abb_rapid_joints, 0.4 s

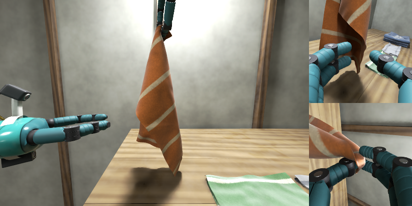R joints 153 48 -116 106 81 -53 90, 533 -28 1292, 85 8 -52, 52 4 85, 0, tips 0 -4 143, 12 6 145, -12 6 146. L joints 13 59 -21 126 -57 16 -147, 418 117 1042, 51 -86 2, -85 -51 12, 26, tips 0 22 145, 12 -21 147, -12 -21 147. Torso joints 489. Base. Head 0 6. Camera 200 0 1111, 99 0 -11, 0 -100 0
T_ROB_R: MoveAbsJ [153.2,48.5,-116.4,106.3,81.1,-52.6,90.2], vmax, fine, tool0;
T_ROB_R: g_MoveTo 0.0;
T_ROB_R: Set_thumb [0.0,-4.1,142.9];
T_ROB_R: Set_index [11.5,6.3,145.2];
T_ROB_R: Set_middle [-11.5,5.7,145.7];
T_ROB_L: MoveAbsJ [13.4,59.1,-21.0,125.6,-57.5,15.8,-147.0], vmax, fine, tool0;
T_ROB_L: g_MoveTo 25.6;
T_ROB_L: Set_thumb [0.0,21.8,145.4];
T_ROB_L: Set_index [11.5,-20.7,146.6];
T_ROB_L: Set_middle [-11.5,-21.1,146.5];
Set_torso [489.0];
Set_base [0.0,0.0,0.0];
Set_head [-0.1,6.1];

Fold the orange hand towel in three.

T_ROB_R: MoveAbsJ [154.5,49.0,-116.1,106.6,81.4,-53.3,89.9], vmax, fine, tool0;
T_ROB_R: Set_thumb [0.0,3.2,139.3];
T_ROB_R: Set_index [11.5,-0.4,142.2];
T_ROB_R: Set_middle [-11.5,-1.6,142.5];
T_ROB_L: MoveAbsJ [9.0,35.2,-17.0,119.3,-58.3,25.3,-159.4], vmax, fine, tool0;
T_ROB_L: g_MoveTo 26.1;
T_ROB_L: Set_thumb [0.0,22.6,145.3];
T_ROB_L: Set_index [11.5,-21.4,146.7];
T_ROB_L: Set_middle [-11.5,-20.5,146.4];
Set_torso [485.7];
Set_base [-0.2,0.0,0.0];
Set_head [-0.1,6.2];
